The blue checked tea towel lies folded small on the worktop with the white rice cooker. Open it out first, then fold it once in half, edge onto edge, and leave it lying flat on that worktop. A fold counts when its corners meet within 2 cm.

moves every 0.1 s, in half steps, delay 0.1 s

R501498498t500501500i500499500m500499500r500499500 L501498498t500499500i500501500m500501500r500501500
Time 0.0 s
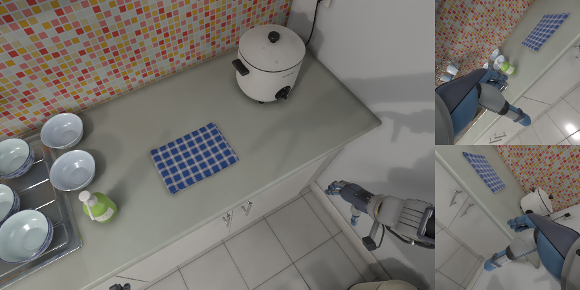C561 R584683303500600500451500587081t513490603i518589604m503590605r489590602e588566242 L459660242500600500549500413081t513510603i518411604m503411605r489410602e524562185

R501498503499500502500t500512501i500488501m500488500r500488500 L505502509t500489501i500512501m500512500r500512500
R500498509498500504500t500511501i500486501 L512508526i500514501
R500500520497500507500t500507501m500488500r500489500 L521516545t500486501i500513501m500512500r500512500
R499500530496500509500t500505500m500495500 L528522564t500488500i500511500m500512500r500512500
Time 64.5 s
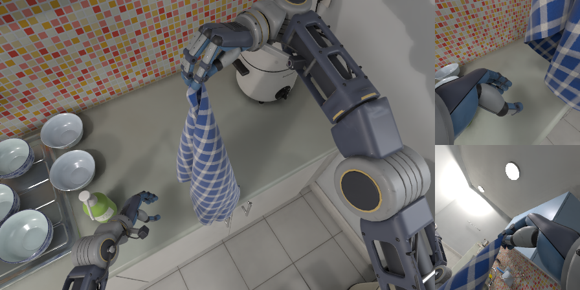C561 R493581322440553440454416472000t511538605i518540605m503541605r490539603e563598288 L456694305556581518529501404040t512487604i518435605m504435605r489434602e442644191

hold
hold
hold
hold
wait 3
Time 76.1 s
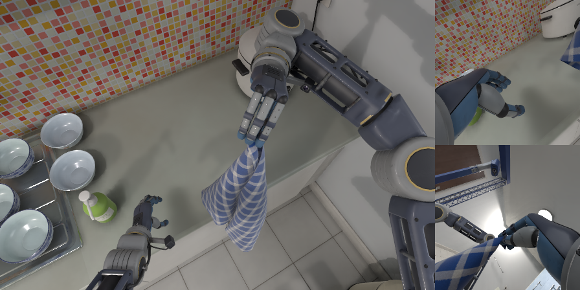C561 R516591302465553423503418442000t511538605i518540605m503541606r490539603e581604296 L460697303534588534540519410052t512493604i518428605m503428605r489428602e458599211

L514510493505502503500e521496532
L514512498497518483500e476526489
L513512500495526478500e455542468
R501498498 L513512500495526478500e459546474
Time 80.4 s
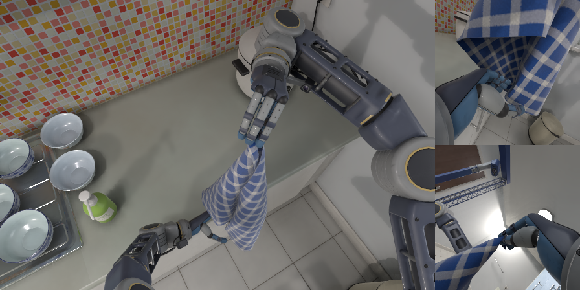C561 R516591302465553423503418442000t511538605i518540605m503541606r490539603e582604296 L508711294589534469466502406052t512493604i518428605m504428605r489428602e465631240

L501496498t500493500i500505500m500505500r500505500
L501494498
L501494498i500505500m500505500r500505500
Lt500495500i500505500m500505500r500505500
Li500505500m500505500r500505500
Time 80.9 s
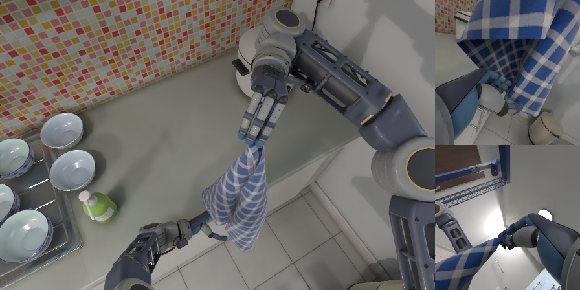C561 R516591302465553423503418442000t511538605i518540605m503541606r490539603e582604296 L508711294589534469466502406041t512487604i518433605m504433605r489433602e465631240

Lt500497500i500505500m500505500r500505500
Lt500497500i500505500m500504500r500505500
Lt500497500i500505500m500505500r500505500
Lt500497500i500505500m500504500r500505500
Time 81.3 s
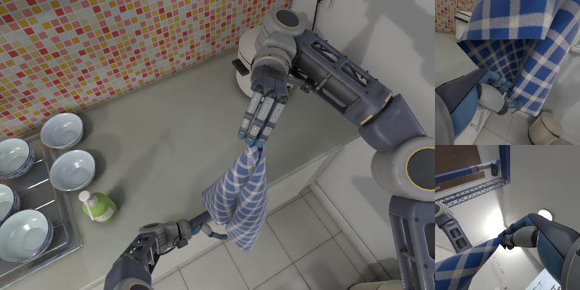C561 R516591302465553423503418442000t511538605i518540605m503541606r490539603e582604296 L508711294589534469466502406033t512483604i517438605m504438605r489438602e465631240

Lt500496500i500506500m500504500r500505500
Lt500496500i500506500m500504500r500505500
Lt500496500i500506500m500504500r500505500
Lt500496500i500506500m500504500r500505500
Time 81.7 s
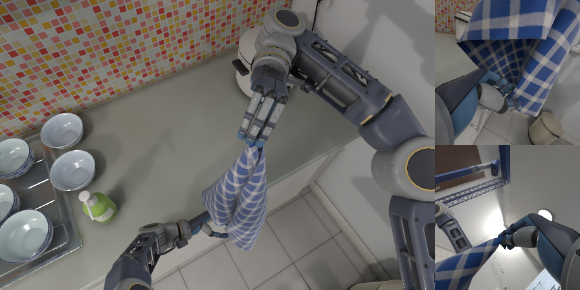C561 R516591302465553423503418442000t511538605i518540605m503541606r490539603e582604296 L508711294589534469466502406022t513479604i517446606m504443605r489445602e465631240

Lt500496500i500506500m500504500r500505500
Lt500496500i500506500m500504500r500505500
Lt500496500i500506500m500504500r500505500
Lt500496500i500506500m500505500r500506500
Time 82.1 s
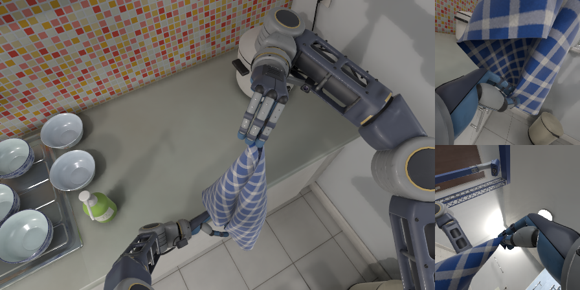C561 R516591302465553423503418442000t511538605i518540605m503541606r490539603e582604296 L508711294589534469466502406012t513475604i518453606m504448605r489451602e465631240

Lt500495500i500506499m500505500r500506500
Lt500495500i500507498m500505500r500506500
Lt500495500m500505500r500506500
Lt500494500m500505500r500505500
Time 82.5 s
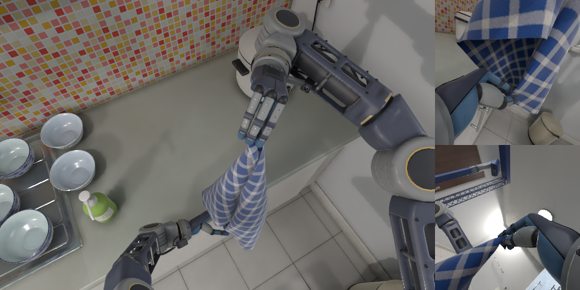C561 R516591302465553423503418442000t511538605i518540605m503541606r490539603e582604296 L508711294589534469466502406003t513471605i518458605m504454605r489457603e465631240

Lt500493500m500505500
Lt500495500m500505500
Lt500497499i500501500m500506500
Lt502478492i498510496m500506497
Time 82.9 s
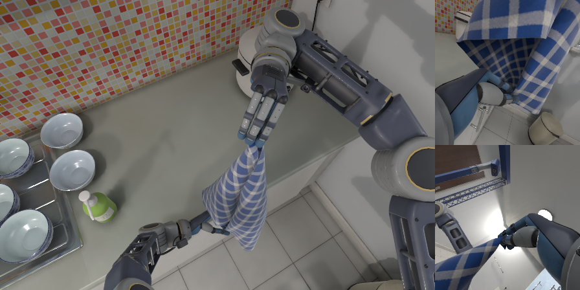C561 R516591302465553423503418442000t511538605i518540605m503541606r490539603e582604296 L508711294589534469466502406000t512470606i518458606m504458606r489461603e465631240

Lt504463481i497520490m501510493
Lt507454470i497526485m501512491
hold
hold
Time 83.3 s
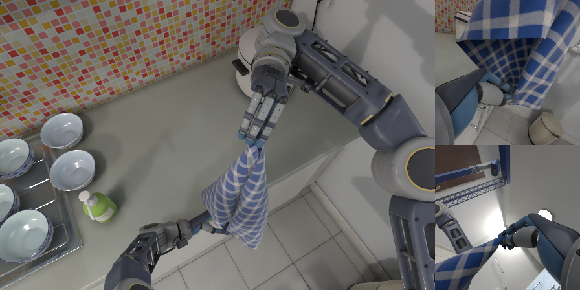C561 R516591302465553423503418442000t511538605i518540605m503541606r490539603e582604296 L508711294589534469466502406000t513469606i518458606m503460605r489461603e465631240

hold
hold
hold
hold
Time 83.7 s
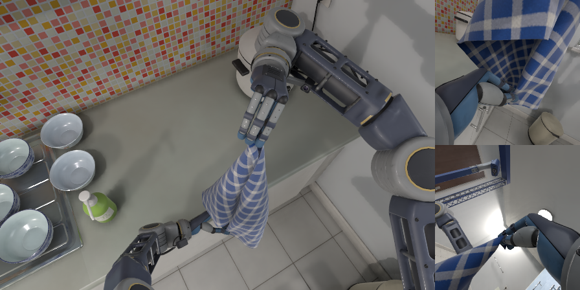C561 R516591302465553423503418442000t511538605i518540605m503541606r490539603e582604296 L508711294589534469466502406000t513469606i518458606m504460605r489461603e465631240

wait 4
R504498502499506497500 L496492498501498503500
R507496508500514496500 L487486499503496503500
R510494516499520493500 L478480501502494505500
R511494518498526490500 L471476500503492508500
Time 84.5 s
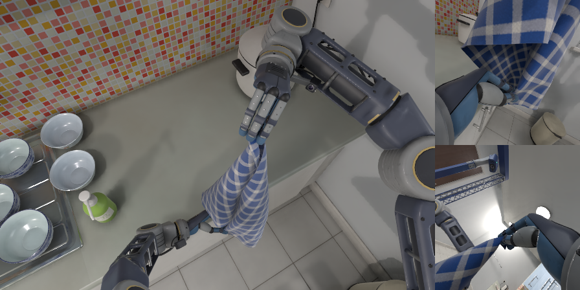C561 R517590304461554425497418443000t511538605i518541605m503541606r490539603e584603296 L506709294589536471468503405000t513469606i518458606m504460605r489461603e464629239

R513494524499532488500 L467472500504490511500
R515492525499534488500 L464468501506490511500
R515492525499536488500 L464468501506490511500e500462487
R514492526498536486500 L464468501507490510500
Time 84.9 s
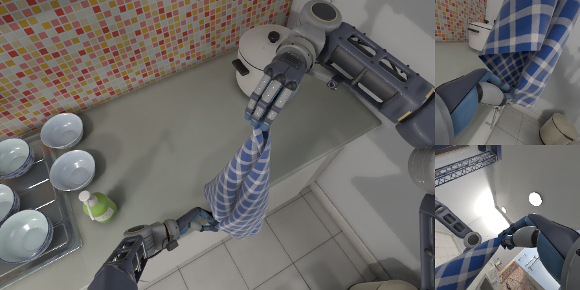C561 R519589310449557435477418447000t511539605i518541605m503541606r490539603e594599294 L498703295587544479475503403000t513469606i518458606m504460605r489461603e462622235

R514492526498536486500 L465466499507490510500
R512492526500534487500 L462468500506490511500
R515492525500534487500 L464468501504490511500
R513492524497536488500 L462468500504490511500
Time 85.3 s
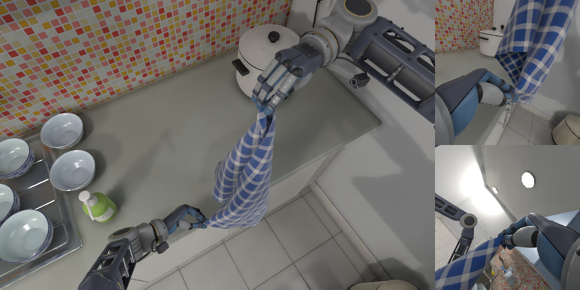C561 R521588316441561448458421456000t511539605i518542605m503541606r490539603e604593289 L491698295585551486481506402000t513468605i518457606m504460605r489461603e462614231

R512492526497536488500 L462468500506490511500
R512492526500536487500 L464468501507490510500
R512492526500536487500 L464466501507490510500
R512494526499536488500 L463466503506488511500
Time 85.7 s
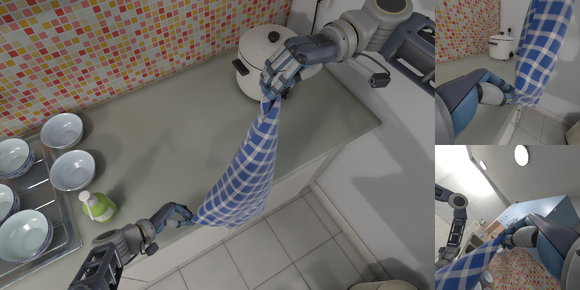C561 R523587323435567466438426473000t511539605i518542605m503541606r490539603e611586282 L481690296581558496489509401000t513468605i518458606m504460605r489461603e462607226

R513498530499536488500 L464464506505486513500
R512500532500536487500 L464462506506486516500
R511500534500536487500 L465460510507486519500
R512504536499536488500 L463458514507484519500
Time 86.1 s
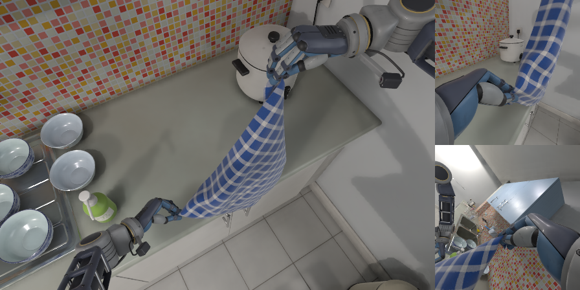C561 R526587331434573483427433492000t511539605i518542605m503541606r490539603e615579275 L473683298574567507498512401000t513468605i518457606m504460605r489461603e463599221

R511508538499536488500 L462454515507480519500
R510510540500536487500 L462454515506480520500
R510508540500536487500 L463454518505480522500
R510510540499536488500 L463452518505480522500
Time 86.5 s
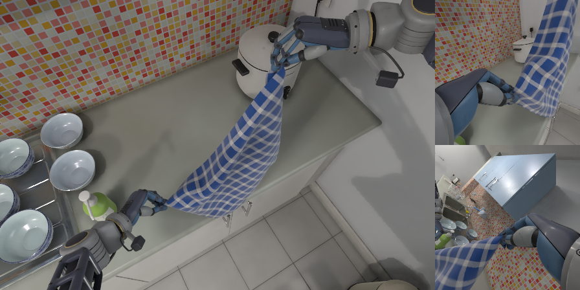C561 R528590341439579499421440513000t511539605i518542605m503541606r490539603e615574269 L464674303561576519510517402000t513468605i518457606m504460605r489461603e466591217

R510512540499536488500 L463452518508480521500
R510512540501536489500 L465452519508480521500
R512514541501536489500 L464450516505480522500
R514518542501536489500 L465446515504478524500
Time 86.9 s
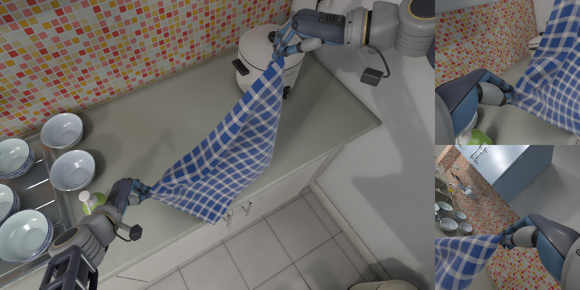C561 R530593349447584512422446532000t511539604i518542605m503541606r490539603e611569265 L456665307547583530520523405000t512468605i518457606m504460605r489461603e471583214

R515522538501538489500 L468440512505478527500
R521530536500538491500 L471436506505478527500
R524534533501536494500 L471432502504476528500
R528540530502534496500 L471428500504474528500t507456471e540462481
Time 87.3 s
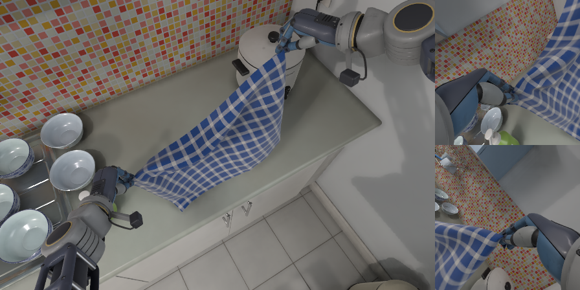C561 R534599360459587526432452556000t511539604i518542605m503541606r490539603e606566262 L447651310521589540531532411000t512468605i518457606m504459605r489461603e477576210

R529544527503534497500 L475426497504476528500
R529544527503534497500 L478430496502476529500
R527540523502530496500 L480436495501478527500
R524534520501526498500 L484442497501482522500
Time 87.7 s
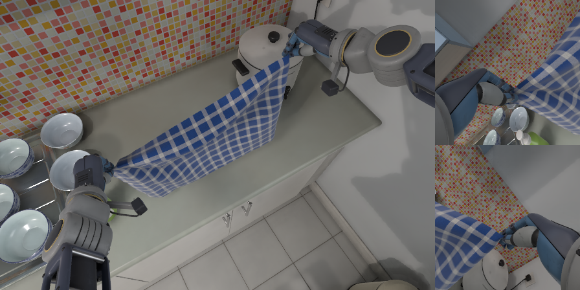C561 R541609367469588537447452570000t511539604i518542606m503541606r490539603e604565261 L440636310494590543539542418000t512468605i518457606m504459605r489461603e487567207

R517526515501520498500 L486452496502484519500
R514518509503514499500t508541472 L491466496502488514500
R507508503501508498500i495473484 L495480497
R504502500
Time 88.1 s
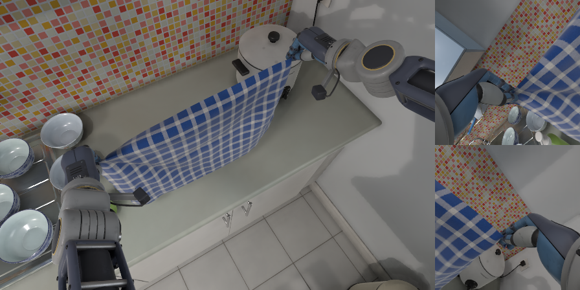C561 R544614370475588541456452575000t511539604i519542606m503541606r490539603e602565261 L438628310479588542541547422000t512468605i518457606m504459605r489461603e499562210

hold
hold
hold
hold
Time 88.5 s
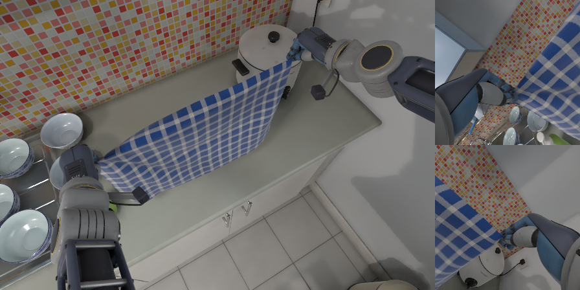C561 R544615371476588541456452576000t512539604i519543606m503541606r490539603e601565261 L437627310479588542541548422000t512468605i518457606m504459605r489461603e499562210

hold
hold
hold
hold
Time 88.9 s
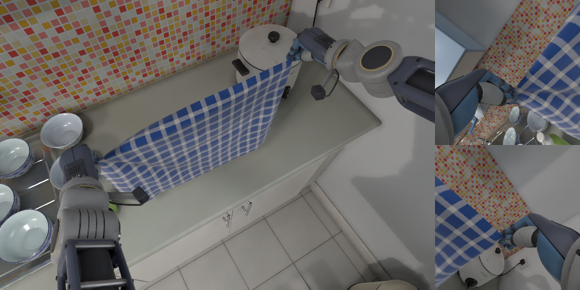C561 R544615371476588541456452576000t512539604i519543606m503541606r490539603e601565261 L437628310479588542541547422000t512468605i518457606m504459605r489461603e499562210

hold
hold
hold
hold
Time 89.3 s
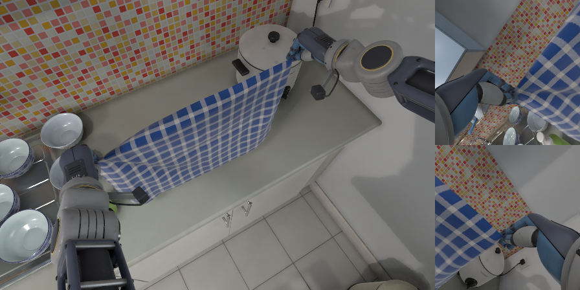C561 R544615371476588541456452576000t512539604i519543606m503541606r490539603e601565261 L437628310479588542541547422000t512468605i518457606m504459605r489461603e499562210

hold
hold
hold
hold
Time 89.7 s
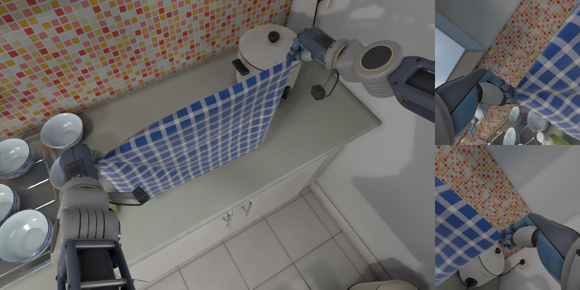C561 R544615371476588541456452576000t512539604i519543606m503541606r490539603e601565261 L437628310479588542541547422000t512468605i518457606m504459605r489461603e499562210

hold
hold
hold
hold
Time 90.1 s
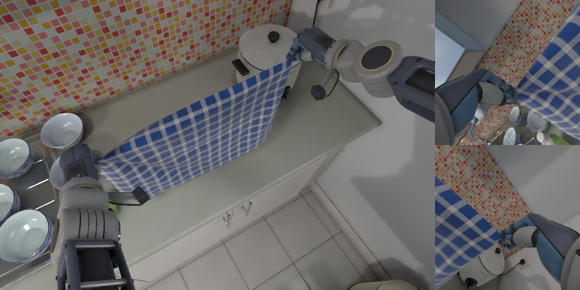C561 R544615371476588541456452576000t512539604i519543606m503541606r490539603e601565261 L437628310479588542541547422000t512468605i518457606m504459605r489461603e499562210

hold
hold
hold
R500498500502500501500 L500498500
R492502512505500504500 L492502512505500503500
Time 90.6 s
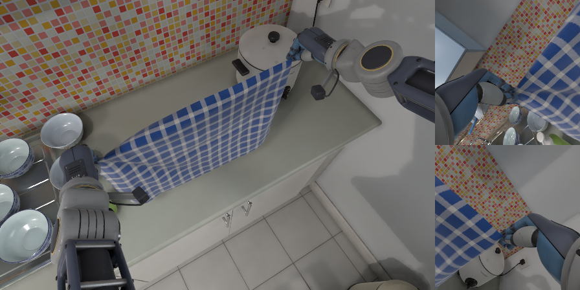C561 R544615371476588541456452576000t512539604i519543606m503541606r490539603e601565261 L437628310479588542541547422000t512468605i518457606m504459605r489461603e499562210

R482508529508502506500 L481506527509500504500
R471512548514502509500 L469514547514500509500
R461514561519500511500 L459516560519498511500e494544581
R456520572523500513500 L455520574523500513500e493558591
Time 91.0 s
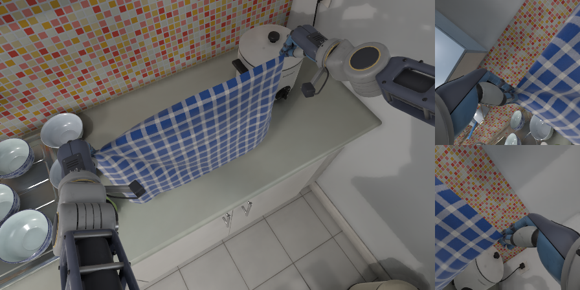C561 R541616376474585545458448574000t511539604i519543606m503541606r490539603e603570269 L434629314477585546540552425000t512467605i518457606m504459605r489461603e498566217

R450520580526500514500 L450520580525500514500e486574593
R448522584526500514500 L447524581526500516500e479588589
R448522584526500514500 L449522582526500516500
R447520581526500514500 L447522581526500514500
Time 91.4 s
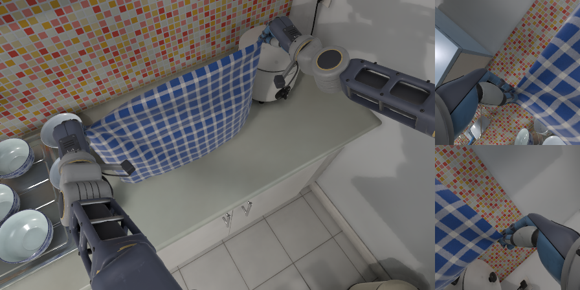C561 R529621395465572560464430562000t511539604i519542606m503541606r490539603e605592288 L421634334468572561533569436000t512467605i518457606m504459605r489461603e494581237

R452524579524500515500 L447524577525500514500
R465536561516500509500 L460534559516498509500
R484546534504500502500 L479542532504498502500
R508540488490500493500 L506542492490500493500
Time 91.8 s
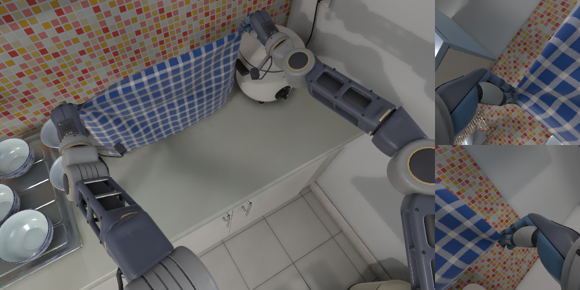C561 R519628413459558570471419551000t511539604i519542606m503541606r490539603e594620301 L411640351462559571527581448000t512467605i518456606m504459605r489461603e487604249

R532538451475500486500 L529540456476500485500
R547538436468500483500 L544538439469500481500
R548546434466500482500 L543546436468500483500e513440471
R546554433470502484500 L540554437470500484500
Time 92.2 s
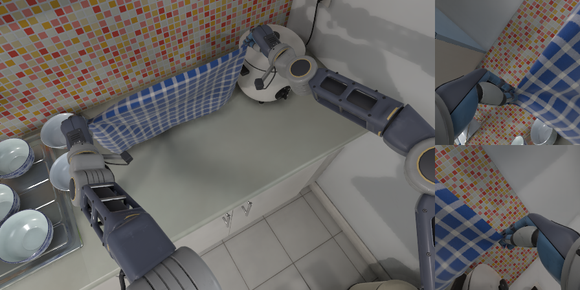C561 R523637405465571561464430562000t511540604i519542606m503541606r490539603e599609298 L415650345468572562534570437000t512467605i518456606m504459605r489461603e489598247

R544560432472502485500 L537560438472500485500
R542568433475500486500 L538566441475500486500
R538570436481500489500m502486491 L535568443481500489500
R536574437483500490500 L530570444483500490500
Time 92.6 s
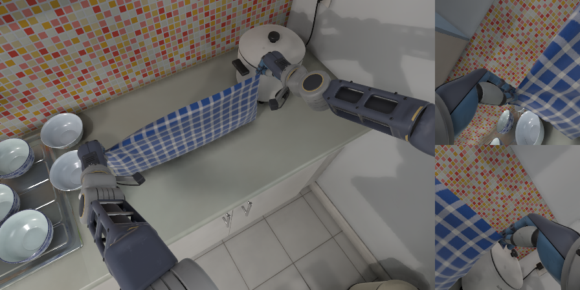C561 R532649393473584546459446574000t511540604i519543606m503542606r490539603e603595290 L423662333476585547540553425000t512467605i518456606m504459605r489461603e491590243

R536574437483498490500e528496491 L530572445483500490500e495502497
R536574437484498491500e529502494 L530572445484500491500e494504499
R534574436484500491500e522502495 L530570445484500491500e504510511
R534574436484500491500e517502497 L529570447484500491500e511514518
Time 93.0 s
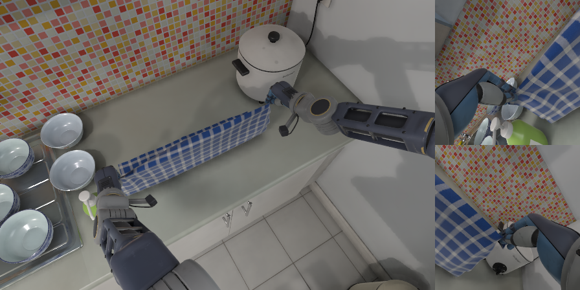C561 R541669377480592534454461580000t511540604i519543606m503542606r490539603e610594288 L431680319483592534544538419000t513467605i518456606m504459605r489461603e492590243

R536574437484500491500e518506499 L531566448484500491500
R535576439484500491500e517512501 L529564447484500491500
R535576439484500491500e516516503 L528564449484500492500
R535576439484500492500 L528564449485500493500
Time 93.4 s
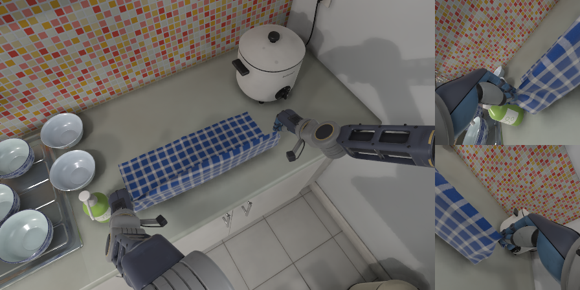C561 R549686363487596523452473584000t511540604i519543606m503542606r490539603e614595288 L438696308490597523546525415000t513467605i518457606m504459605r489461603e493593246

R535574439484500492500 L528560449486500491500
R535576439486500491500 L528562449486500491500
R533576438486500491500 L528560449486500491500
R536572435486500491500 L531554446486500491500
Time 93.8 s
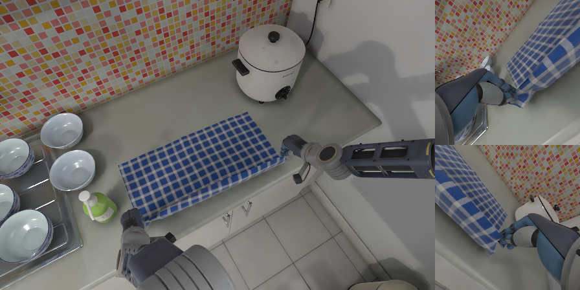C561 R557703350493599512451486586000t511541604i519543606m503542606r490539603e618600289 L444710296496599513547513413000t513466605i518456606m504459605r489461603e493597249

R538564432488500492500e527530504 L531544442487500494500e511520518
R538554432489500495500 L532532440489500495500e518516519
R534542436491500496500 L532522444493500497500e511506510
R527528451 L525512454495500497500e504500502
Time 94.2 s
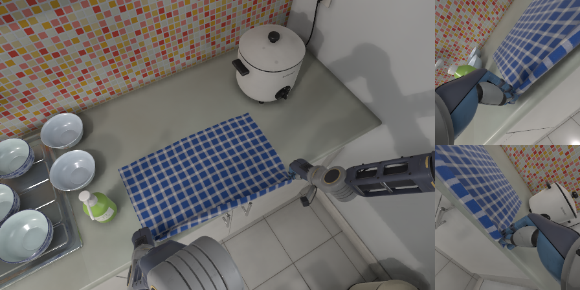C561 R565718336498600503451496587000t511541604i519543606m503542606r490539603e624607290 L451720284501600503548503412000t513466605i518456606m504459605r489461603e495601252

R519518465496500498500 L518508466
R511508481 L510502483499500497500
hold
hold
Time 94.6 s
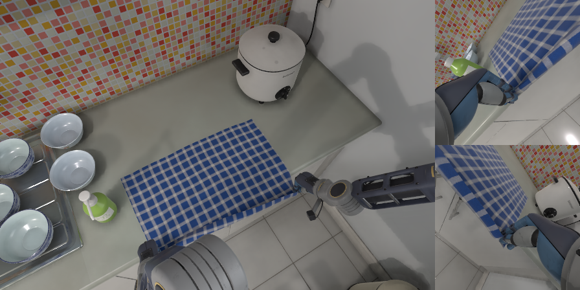C561 R569722328499600500451500587000t511541604i519543606m503542606r490539603e629609289 L455722277502600501548500412000t513466605i518456606m504459605r489461603e495601252

hold
hold
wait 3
R497484507502500501500 L497490503504500502500
R492466518505500503500 L494478508505500504500
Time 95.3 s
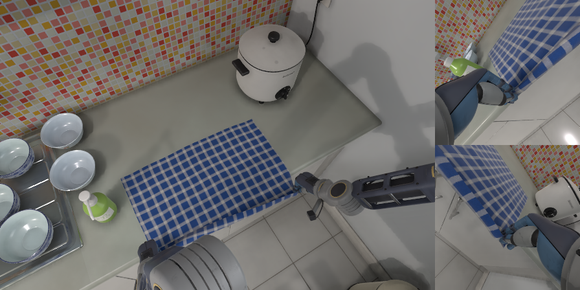C561 R569722328499600500451500587000t511541604i519543606m503542606r490539603e629609289 L455722277502600501548500412000t513466605i518456606m504459605r489461603e495601252

R485448528509500504500 L491468516508500506500
R482436534511500505500 L488460521511500505500
R480428539513500506500 L485456524513500506500
R478428543514500509500 L483454527514500509500
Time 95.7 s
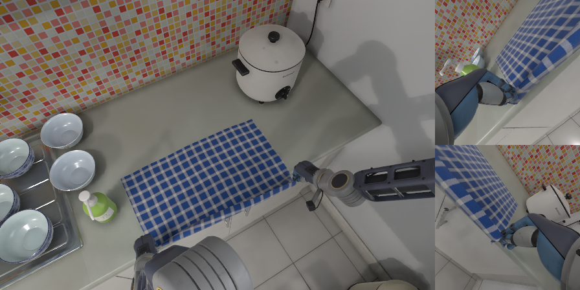C561 R566710335496600507451492587000t511541604i519543606m503542606r490539603e627603287 L453715282499600508548507412000t513466605i518456606m504459605r489461603e497598251

R476434548514500509500e500484491 L482456534517500510500
R471440553516500509500 L481458537521500512500
R470446556518500508500 L475460539523500513500e519510516
R467454562518500508500 L473462545526500514500e518518519
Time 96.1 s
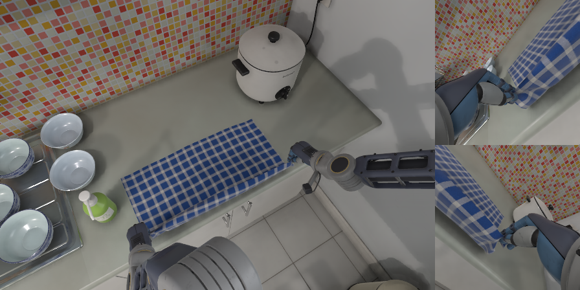C561 R559697347489598518452479585000t511541604i519543606m503542606r490539603e626598285 L448706290491597521546523414000t513466605i518456606m504459605r489461603e499595251

R464466567517500510500 L473472549528500515500e505526518
R464478569519500511500 L471482548527500517500e494534517
R466496568519500511500 L474494547526500516500i496528484e486540516
R468512565517500510500 L476510542523500513500e443530489
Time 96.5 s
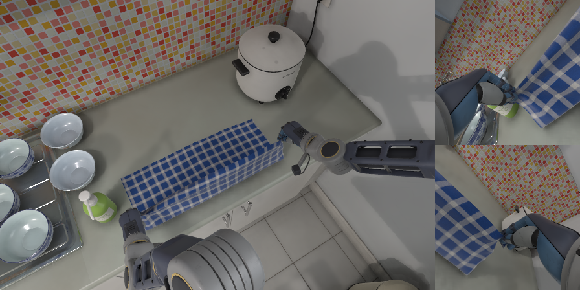C561 R551690362482594531454465581000t511541604i519543606m503542606r490539603e625604289 L442700301480589540542545421000t513466605i518456606m504459605r489461603e501600254

R475518550512500508500 L482522529516500508500e391514450
R481514531509500504500 L483510518513500506500e378504426
R487514523507500503500 L486500516511502505500e420512450
R489516524506500505500 L488502516509502504500e466522484
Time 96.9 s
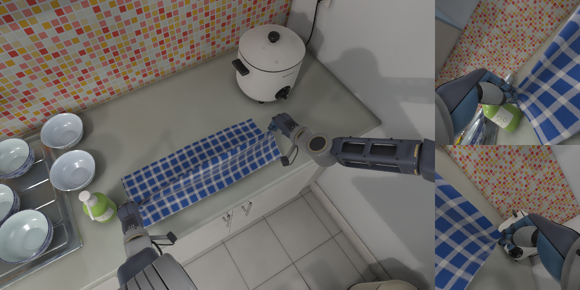C561 R546694372478590538455456578000t511541604i519543606m503542606r490539603e623617294 L437703308474583550539556427000t513466605i518457606m504459605r489461603e482604246

R488516525506500505500 L491508516509502504500
R481526535509500504500 L484516521509502504500
R475540550511500505500 L479526530511502505500
R471554553 L478536534511500505500
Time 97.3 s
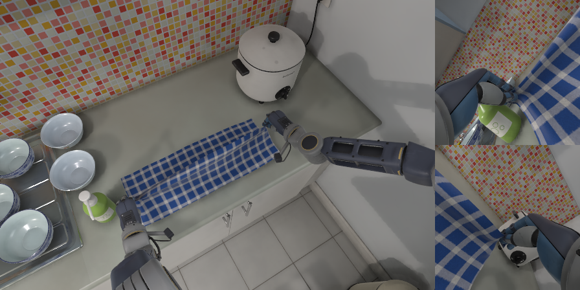C561 R542700380475587543457450575000t511541604i519543606m503542606r490539603e622627297 L434706314472578556536562430000t513466605i518457606m504459605r489461603e477610245

R472560551504500502500 L480540533
R475562544 L483542527e486558507
R481564537 L488542521
R486556526 L490538513
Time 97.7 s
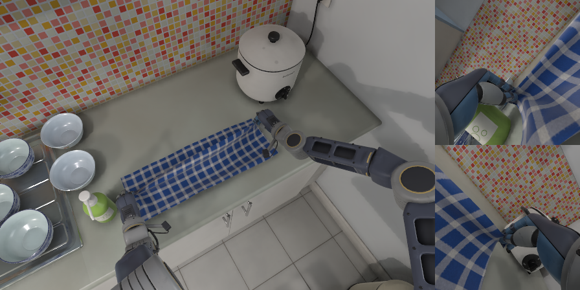C561 R536713391474586545457448574000t511541604i519543606m503542606r490539603e612645301 L430716321471576558535565433000t513466605i518457606m504459605r489461603e475623248

R492544516 L494530508
R497522507 L497516503
hold
R501498498
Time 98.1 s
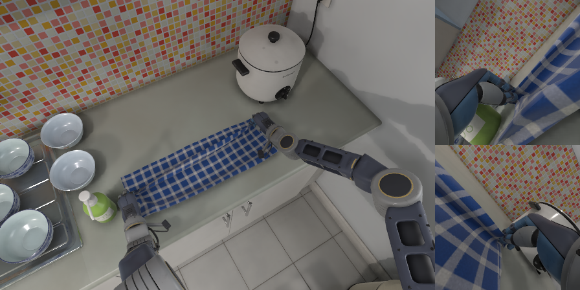C561 R534722394474586545457448574000t511541604i519543606m503542606r490539603e606656301 L429721323471576558535565433000t513466605i518457606m504459605r489461603e474631249

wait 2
L496494505
L490492513
L491496516e495512497
L491502514496500498500e495508496
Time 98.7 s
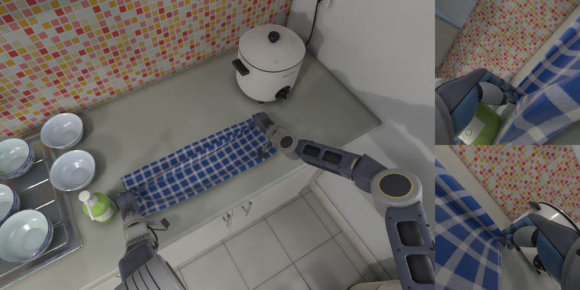C561 R534722394474586545457448574000t511541604i519543606m503542606r490539603e606656301 L428721324471576558535565433000t513466605i519457606m504459605r489461603e474631249

L493506510489498495500
L498506508484498492500
L500506504477498487500
L500504500472500485500e516478509
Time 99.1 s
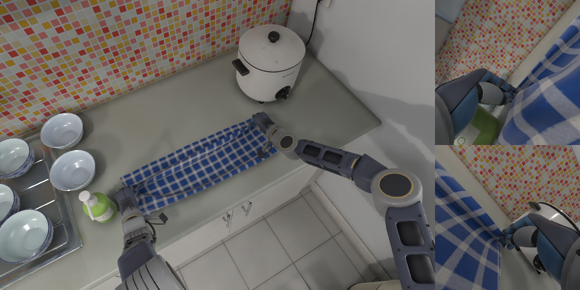C561 R534722394474586545457448574000t511541604i519543606m503542606r490539603e606656301 L426722327473581552538559429000t513466605i519457606m504459605r489461603e474631249

L500500500470500484500e518480513
L500500500470500484500e516484509
L500502500471500482500e504492502
L502502501471500482500
